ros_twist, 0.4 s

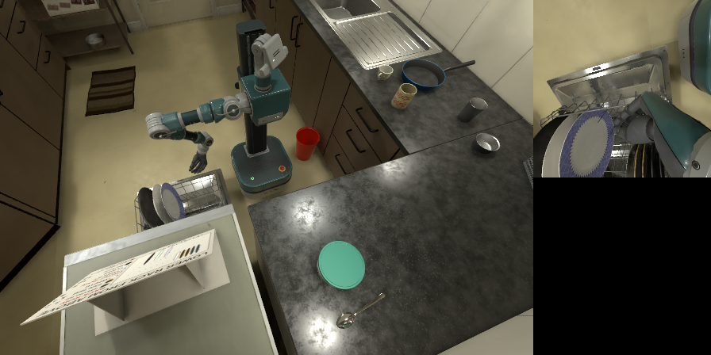R 41 -468 437, 50 -80 -34, -23 25 -94, 0, tips 15 41 125, 21 54 126, 4 54 126, -13 52 121, -27 54 110. Base. Camera 912 -317 1729, -45 18 -88, 35 94 1

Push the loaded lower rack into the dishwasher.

twist: {linear: {x: -0.182, y: -0.032, z: -0.124}, angular: {x: 0.31, y: 0.14, z: 0.75}}
gripper: {position: 0.000}
thumb: {thumb_x: 0.012, thumb_y: 0.087, thumb_z: -0.052}
index: {index_x: -0.005, index_y: -0.054, index_z: -0.025}
middle: {middle_x: 0.002, middle_y: -0.022, middle_z: -0.014}
ring: {ring_x: 0.000, ring_y: 0.000, ring_z: 0.000}
little: {little_x: 0.000, little_y: 0.000, little_z: 0.000}
cmd_vel: {linear: {x: 0.000, y: 0.000}, angular: {z: 0.000}}
